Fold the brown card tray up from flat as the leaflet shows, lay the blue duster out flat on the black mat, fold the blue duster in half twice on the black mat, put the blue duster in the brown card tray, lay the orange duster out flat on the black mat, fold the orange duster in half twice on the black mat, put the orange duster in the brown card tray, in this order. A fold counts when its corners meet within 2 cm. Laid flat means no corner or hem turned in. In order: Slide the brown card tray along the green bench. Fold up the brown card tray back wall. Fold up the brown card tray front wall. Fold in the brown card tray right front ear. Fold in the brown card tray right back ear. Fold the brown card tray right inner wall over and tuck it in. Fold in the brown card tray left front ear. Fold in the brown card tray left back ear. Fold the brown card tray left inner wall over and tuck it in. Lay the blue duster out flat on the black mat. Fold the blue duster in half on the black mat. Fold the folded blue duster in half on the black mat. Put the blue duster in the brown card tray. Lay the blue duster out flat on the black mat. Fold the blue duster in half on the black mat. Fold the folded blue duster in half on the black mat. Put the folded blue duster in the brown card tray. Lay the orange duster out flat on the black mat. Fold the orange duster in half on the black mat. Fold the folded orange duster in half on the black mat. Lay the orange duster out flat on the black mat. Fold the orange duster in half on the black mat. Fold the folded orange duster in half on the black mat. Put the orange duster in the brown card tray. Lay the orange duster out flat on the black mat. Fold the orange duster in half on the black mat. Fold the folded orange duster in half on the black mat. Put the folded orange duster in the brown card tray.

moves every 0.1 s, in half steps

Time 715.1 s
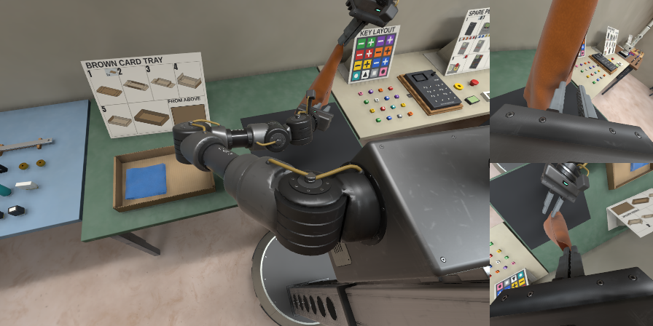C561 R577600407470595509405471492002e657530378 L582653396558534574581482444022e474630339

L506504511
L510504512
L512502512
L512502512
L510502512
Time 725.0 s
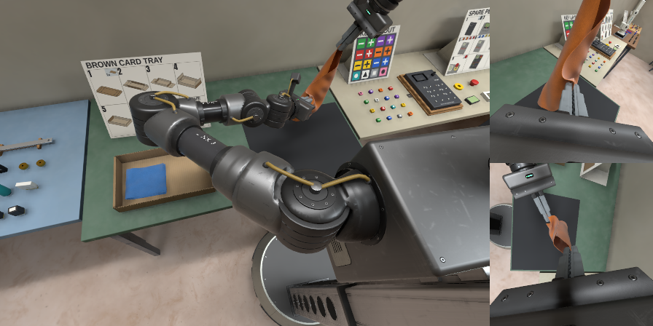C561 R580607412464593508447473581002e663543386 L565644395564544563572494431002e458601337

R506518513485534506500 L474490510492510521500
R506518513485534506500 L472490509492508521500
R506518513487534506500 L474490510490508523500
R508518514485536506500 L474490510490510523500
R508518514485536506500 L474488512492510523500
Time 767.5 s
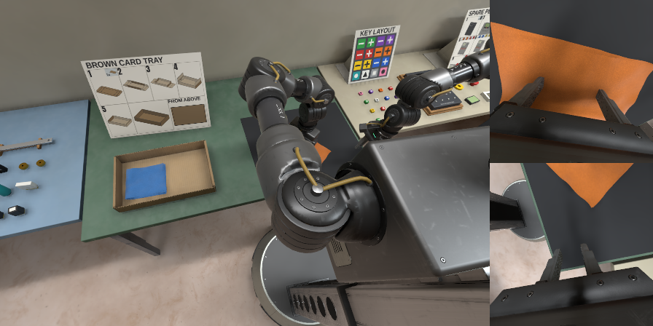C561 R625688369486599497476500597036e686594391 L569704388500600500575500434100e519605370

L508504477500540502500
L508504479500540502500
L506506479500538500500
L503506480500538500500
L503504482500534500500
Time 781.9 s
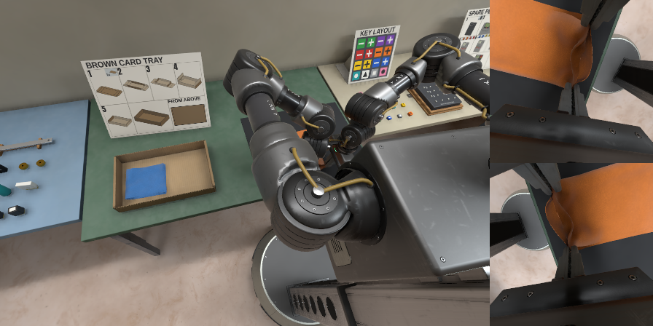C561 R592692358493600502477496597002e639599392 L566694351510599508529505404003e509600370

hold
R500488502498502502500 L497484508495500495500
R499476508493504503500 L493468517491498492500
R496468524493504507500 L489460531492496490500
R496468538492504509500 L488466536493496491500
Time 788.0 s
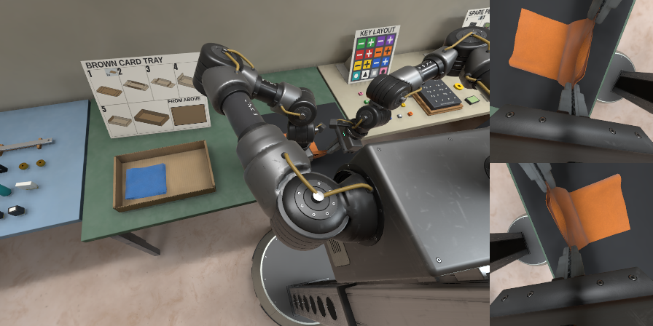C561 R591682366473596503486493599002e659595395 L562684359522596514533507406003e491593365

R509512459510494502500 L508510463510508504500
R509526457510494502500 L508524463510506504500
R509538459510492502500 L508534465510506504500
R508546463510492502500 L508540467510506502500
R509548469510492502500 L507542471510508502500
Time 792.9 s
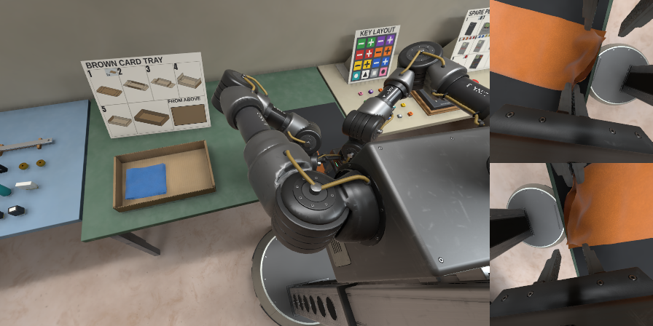C561 R593698346496600500476499597041e630604389 L565699347522595522523517404003e501611365

R496530499
R496530499
R498528500
R500522498502500500500
R500514500
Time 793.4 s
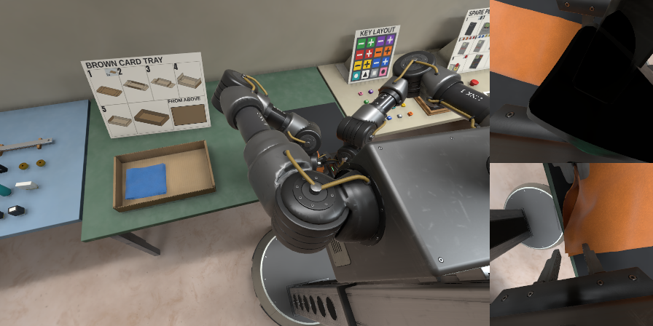C561 R593704345496600500476499597041e630610388 L565699347521595522523517404003e501611365

R500508498 L500496500498500500500
L499490504494500499500
L497482508490500498500
L496476510488500498500
L494474511486500498500
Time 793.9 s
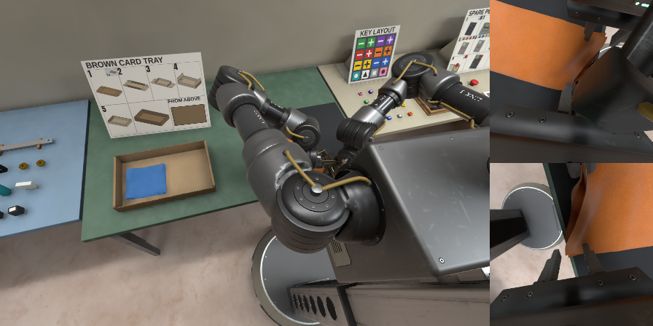C561 R593704345496600501476498597041e630610388 L565696348522596517524512404003e498607365

L496474511485500495500
L496482510487500496500
hold
hold
L500498500
hold
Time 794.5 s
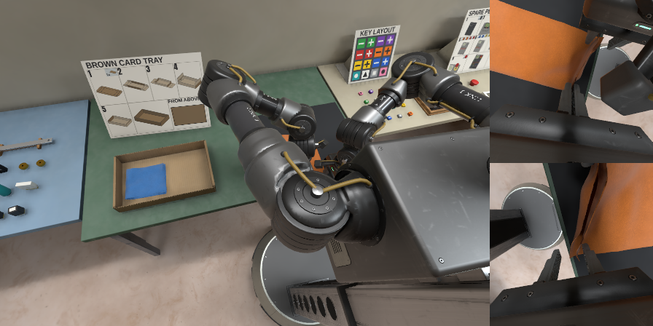C561 R592704345496600502476498597041e630610388 L564692349524597509524503403003e493603364

R500508500498500500494
R500508502
R501508504496500499493
R501508504498502500500
R501508504498502500494
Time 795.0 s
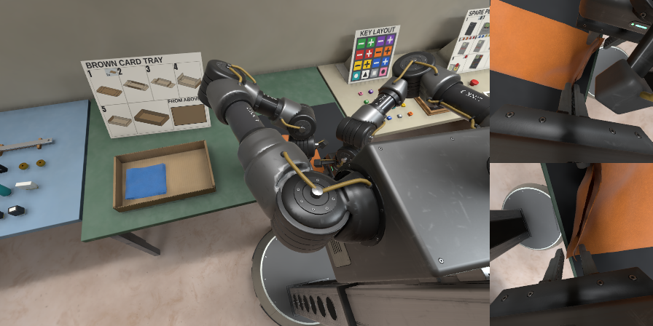C561 R592704346496600501476498597029e630610388 L564692349524597509524503403003e493603364

R501510506500500500500
R501508508500500500494
R501508508
R501508508500500500494
R501508508
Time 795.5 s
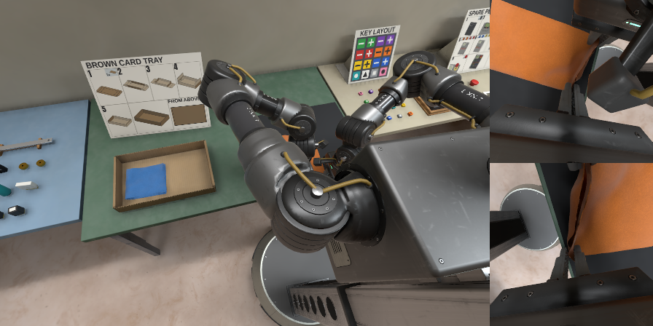C561 R592704348496600502476497597012e631609388 L564692349524597509524503403003e493603364

R501508508500500500495
R500508510
R500510510
R500508510502500500500
R500508510504500501500
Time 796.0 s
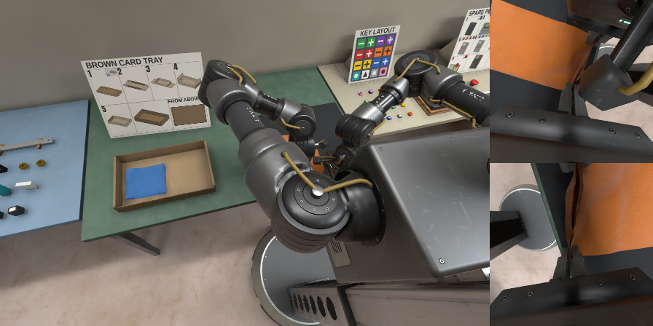C561 R591704349495600503476496597007e631609388 L564692349524597509524503403003e493603364

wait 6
R502506502
hold
R502504502
hold
hold
hold
hold
R502502500
R502500500
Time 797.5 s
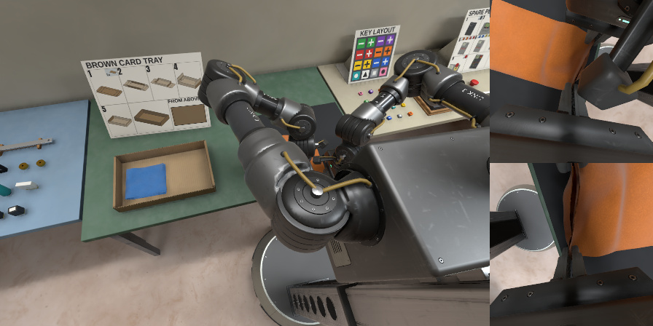C561 R591704350495600504476495597005e631609388 L564692349524597509524503403003e493603364

R502498500500500500495
hold
R500498500
hold
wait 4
R500496500
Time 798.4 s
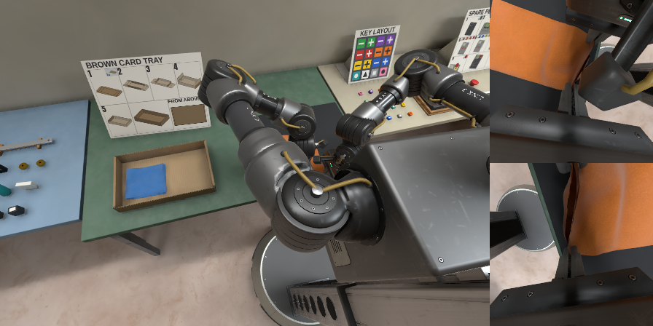C561 R591704350495600504476495597002e631609389 L564692349524597509524503403003e493603364

R500490500
R502482502500500502500
R501474504499500508500
R502466511498500512500
R502462514496500513500
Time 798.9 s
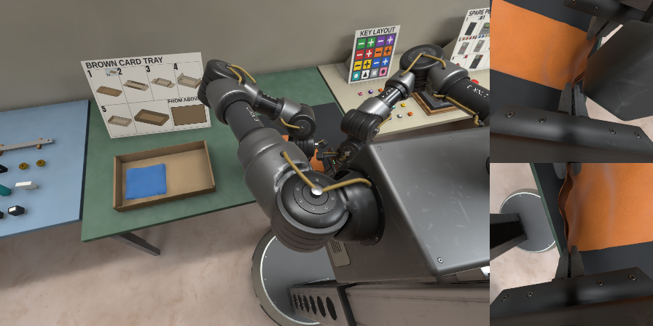C561 R591699351491600503477494597002e635605390 L564692349525596509524503403003e493603364

R501464516494498511500
R500472514494498509500e544476514
R500484510495500507500
R499492504497500504500
hold
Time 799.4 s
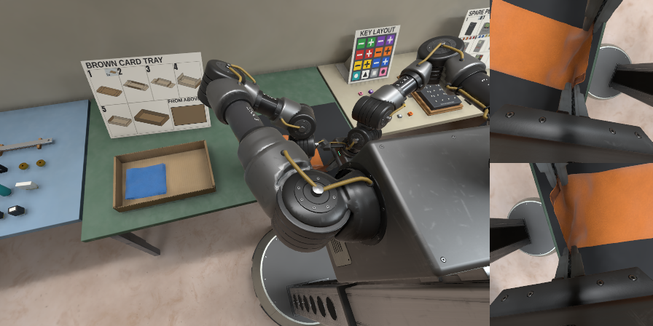C561 R592693354484599500476497597002e644601393 L564692349525596509524503403003e493603364

hold
hold
hold
R499488506498502500500 L496488510498500500500
R498476514496502499500 L491474519496500499500
R495466528496504499500 L486464534496500499500
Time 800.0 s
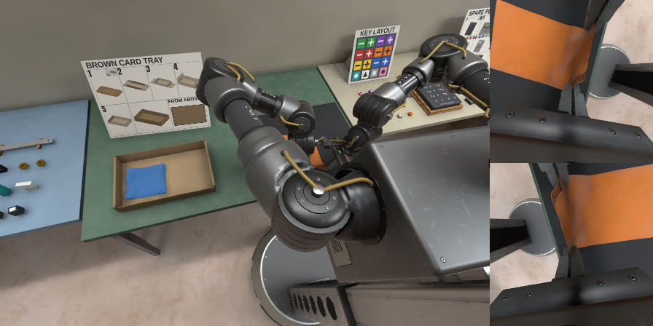C561 R591691355484599499477498597002e645599394 L563690351525597508524502403003e491600364

R494464537494506499500 L485464542494500499500e474452496
R492466549494508497500 L483468550
R489472555494508499500 L483472554494500499500
R489480553496506499500 L483480552
R490488549496506499500 L485488550496500499500
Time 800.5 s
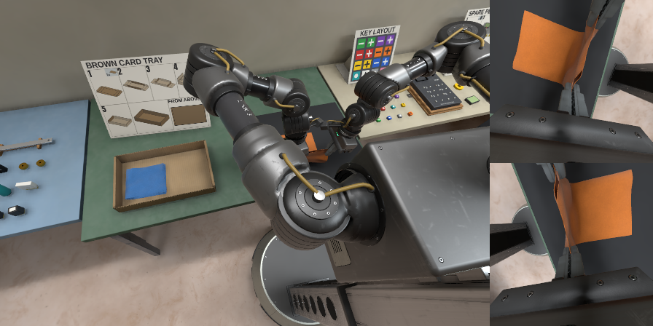C561 R589683367485599495482502598002e650591395 L559682363525597504524498403003e485591362

R493500543496504499500 L488500545496500499500
R493510541494504499500 L489508539494500497500
R494518537492502499500e504506501 L492518535492500497500
R494522535492502499500 L492522535492500499500e504510501
R494526534492500499500 L494526534492500499500
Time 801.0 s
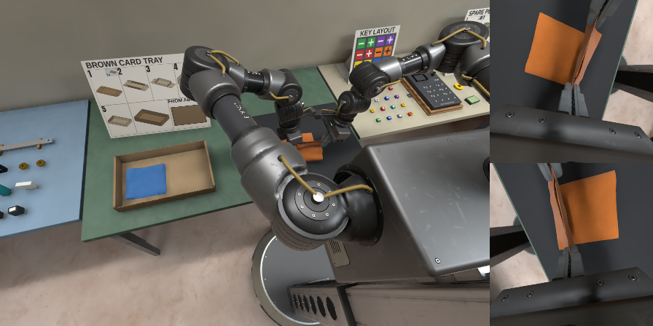C561 R587686377486598490485508599002e651592395 L557685373527596499524492403003e484592361

R496528534494500499500 L494526534494500499500
R497532532494500499500 L495534530494500499500
R497528530492500499500 L495528530492500499500
R495528528492500499500 L495528530492500499500
R496524524 L496524526
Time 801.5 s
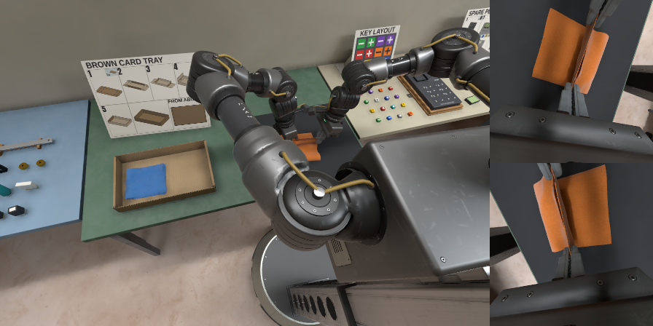C561 R586692384487598484485514598002e649596394 L556691380528596493523486404003e487596362

R498516514498500500500 L498516514498500500500
hold
R500500500
L500498500
hold
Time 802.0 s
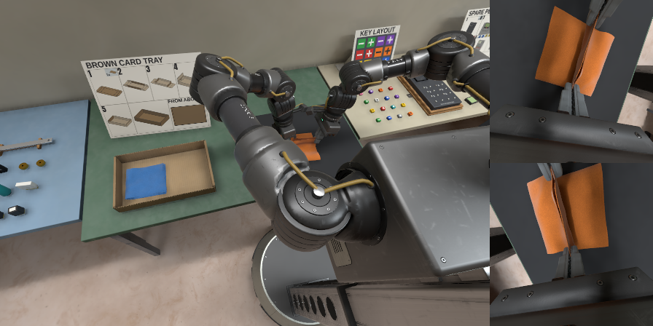C561 R586695386487598483485515598002e648598394 L555694383529595491523484404003e488598362

hold
hold
R499504506498500500500 L499506506498500500500
R500510512496500499500 L498510512496500499500
R499514518494500499500 L497516518494500499500
R497516520494500501500 L497518520494500499500
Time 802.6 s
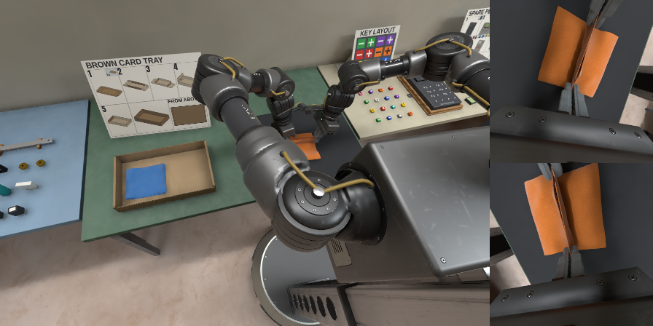C561 R585697389487597480485518597002e647599394 L555695385529595489523482404003e490599363

R496516522494500499500 L496518522494500497500
R497514520494500499500 L496514522494500497500
R497512520494502499500 L497510520494500499500
R497510518494502499500 L497508518
R498506514496500499500 L498506514496500499500
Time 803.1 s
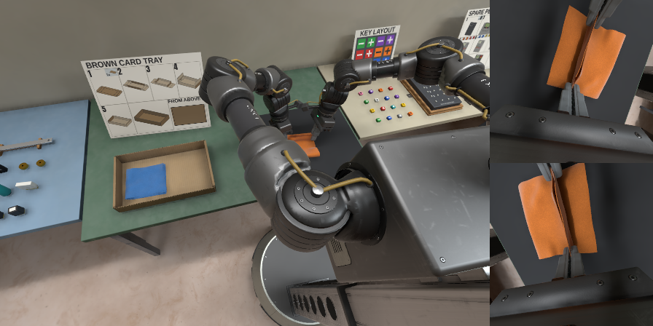C561 R584700394488596475486523596002e643601393 L554699390530594485523477405003e494601365

R498502510 L498504510
hold
hold
hold
hold
hold
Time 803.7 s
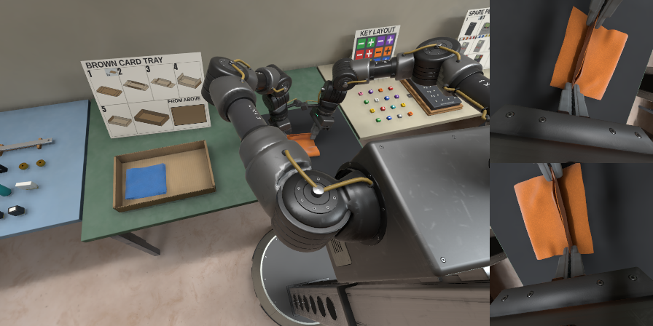C561 R584700395488596475485524596002e642602393 L554699391531594484523476406003e495601365

R501502506496500499514 L499500506498500500507
R500504512496500499518 L498502512496500499517
R499504516 L497502516498500500500
R499504516502500500508 L497504516502500500503
R499502516508500501500 L497502516508500501500
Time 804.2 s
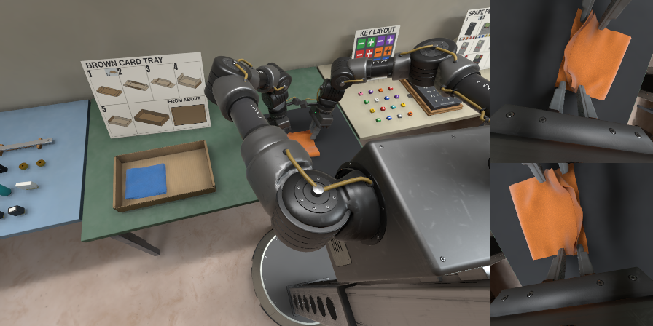C561 R584701398488596473485525596022e640602392 L554700394531593483523475406022e497602366

R498502514512500502500 L498502514511500504500
R498500510510500502500 L498500510510500504500
hold
hold
hold
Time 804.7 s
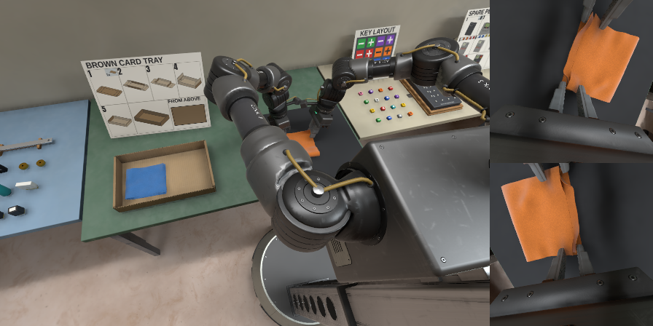C561 R584701400487597479485519597022e641602392 L553700396529595488523481405022e497601366

hold
hold
R499500508506500501500 L499502506506500501500
R497502516512500502500 L498504514512500502500
R497504518514500502500 L497504518514500502500
R497504516512500502500 L497504518512500502500e498494502
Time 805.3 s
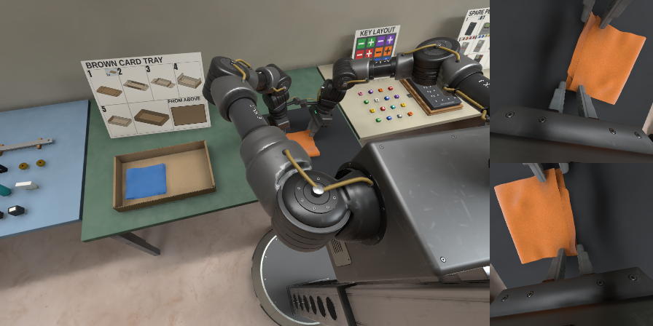C561 R584702402487598484485514598022e642602393 L553701398528596493523486404022e496602365

R497504516508500501500 L497504516508500501500
R499500518506500501500 L499500516506500501500
R497496518506500501500 L499494516506500501500
R498490514506500501500 L498490514506500501500
R499480508508500501500 L499478508506500503500
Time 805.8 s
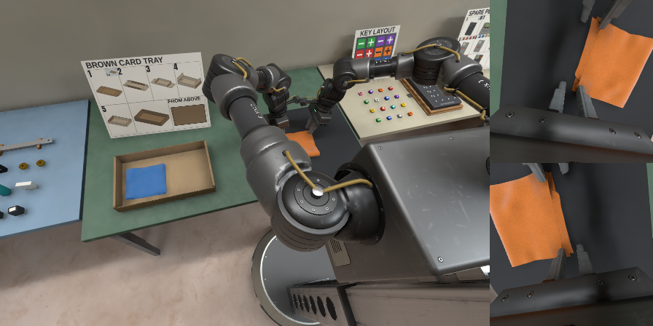C561 R583702406486598490485508599022e642601393 L552701402527596499523492403022e496600366

R499470504508500501500 L499470504508500503500
R500478500 L500476502
hold
R500498500
hold
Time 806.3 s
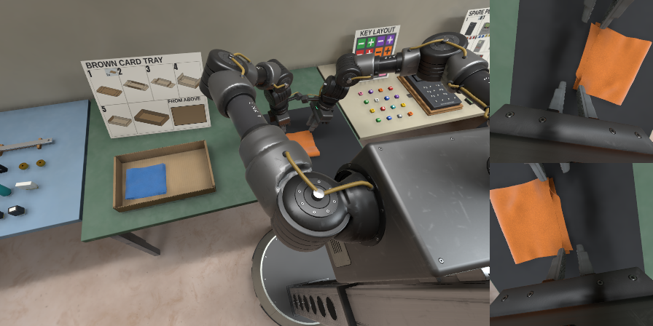C561 R583698407485599494485504599022e644599394 L552696403526597503523496403022e494597365

hold
R499500494501500496504 L501500492502504502500
R498502489501500492503 L502502486503506505500
R497504483502500486500e463490494 L501504480503510507500
R497506479501500482500 L500508478503514509500
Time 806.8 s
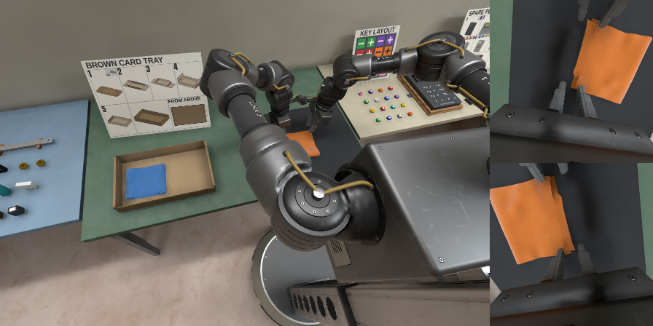C561 R583698405490599495485504599025e640598393 L552697401523597503520498402022e495597366

R496508475501500482500 L501512484503512507500
R498512477501498484500 L501516492
R499516484500498490500 L500518498
R499516492 L500518502
R501518496500500498505 L499518504
